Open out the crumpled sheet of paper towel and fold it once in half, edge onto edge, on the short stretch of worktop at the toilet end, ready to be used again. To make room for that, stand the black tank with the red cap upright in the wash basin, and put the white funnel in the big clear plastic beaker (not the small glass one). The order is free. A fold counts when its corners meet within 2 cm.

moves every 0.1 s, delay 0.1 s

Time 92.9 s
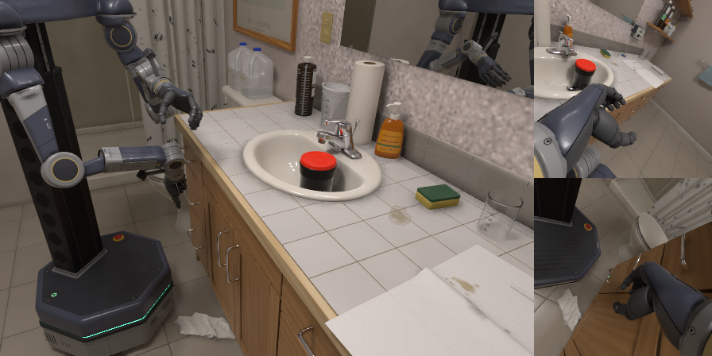C529 R429679524519598493458514589015t515525625i515568626m506543575r490540566l479539559e374614460 L444589489500547412400500500060t515491624i521416625m504416625r488415622l473413609e404616592

hold
hold
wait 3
R498499500 L500500500
hold
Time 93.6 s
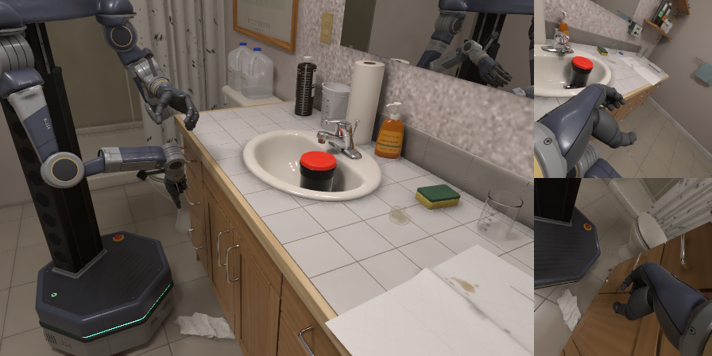C529 R429679524519598494458514590015t515525625i515568626m506543575r490540566l479539559e374614460 L442589488498547412400500502060t515491624i521416625m504416625r488415622l473413609e404616593

L499500500
hold
hold
R499500500
Le491504494
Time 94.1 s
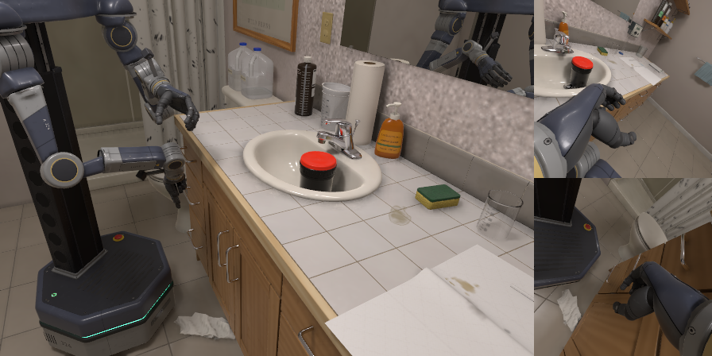C529 R429679524518598493458514590015t515525625i515568626m506543575r490540566l479539559e374614460 L442589488498547412400500502060t515491624i521416625m504416625r488415622l473413609e404616593

Le481508488
Le478508487
Le482505489
hold
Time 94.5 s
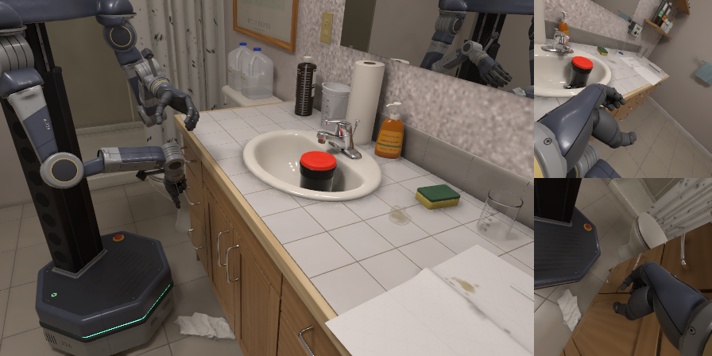C529 R429679524519598493458514590015t515525625i515568626m506543575r490540566l479539559e374614460 L442589488498547412400500502060t515491624i521416625m504416625r488415622l473413609e397619589

hold
hold
R499501500 L499501500
R499504500e503503498 L499504500e500505499
R499508500e503508498 L499508500e501509499
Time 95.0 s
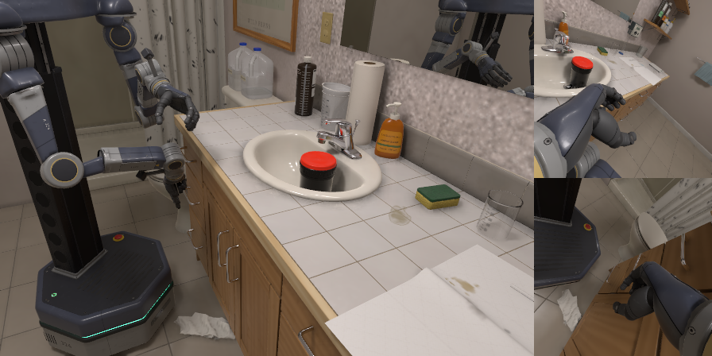C529 R429679524519598494458514590015t515525625i515568626m506543575r490540566l479539559e374614460 L442589488498547412400500502060t515491624i521416625m504416625r488415622l473413609e395620587

R500510500e501512500 L499511500e502512500
R500513500e501514501 L499513500e502514501
R499516500e501517500 L499516500e502517501
R499519500e501519500 L499520500e499520500
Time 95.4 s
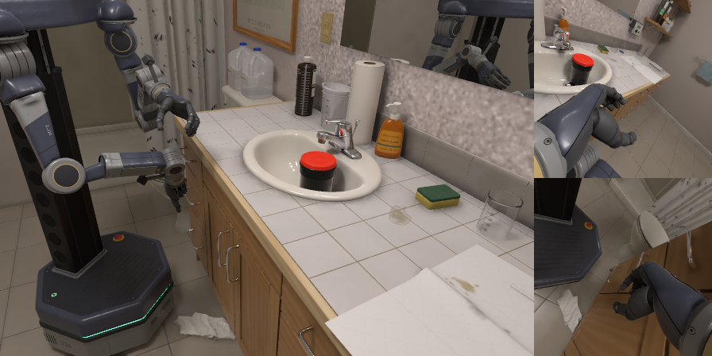C529 R429684524518598493458514590015t515525625i515568626m506543575r490540566l479539559e374619459 L442594488498547412400500502060t515491624i521416625m504416625r488415622l473413609e395625587

R500522500e501520501 L499523500e494522499
R500525500e501520502 L499525501e487523498
R499523500e501520501 L499523501e491522498
R499521500e500520500 L499521500e497521499
